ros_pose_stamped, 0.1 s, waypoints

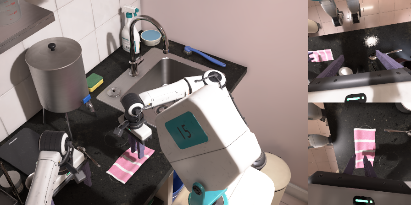R 450 -199 884, -1 -1 -100, 98 -21 -1, 30. L 440 139 1027, 0 0 -100, 0 100 0, 128. Camera -92 471 1971, 41 -60 -69, -83 -55 -1
right_pose: {position: {x: 0.4498, y: -0.1991, z: 0.8839}, orientation: {x: 0.779, y: 0.627, z: -0.008, w: 0.003}}
right_gripper: {position: 0.0301}
left_pose: {position: {x: 0.4403, y: 0.1390, z: 1.0267}, orientation: {x: 0.000, y: 1.000, z: 0.000, w: 0.000}}
left_gripper: {position: 0.1280}

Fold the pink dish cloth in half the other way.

right_pose: {position: {x: 0.4530, y: -0.1870, z: 0.8848}, orientation: {x: 0.717, y: 0.697, z: -0.009, w: 0.003}}
left_pose: {position: {x: 0.4400, y: 0.1384, z: 1.0270}, orientation: {x: 0.000, y: 1.000, z: 0.000, w: 0.000}}
